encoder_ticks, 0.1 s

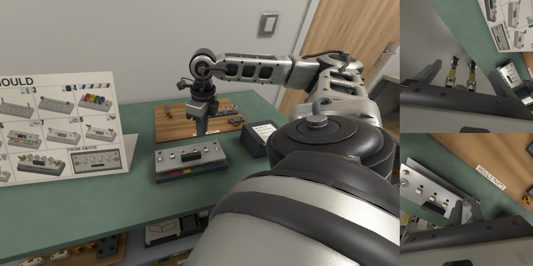R joints 64 92 -61 123 -88 93 23, 320 -390 88, 1 -1 -100, 14 -99 1, 20. L joints 129 15 -102 76 -53 98 -120, 435 41 305, 0 0 -100, 0 -100 0, 110. Torso joints 383. Base. Head -53 40. Camera 91 -68 407, 46 -62 -64, -80 -60 0
2781,3091,1358,3443,1048,3102,2307,20,3518,2215,890,2912,1444,3168,685,110,383,0,0,2048,1440,2500

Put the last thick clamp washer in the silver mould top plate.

2762,3197,1342,3539,1075,3043,2331,10,3518,2215,890,2912,1443,3168,685,110,383,0,0,2048,1441,2500
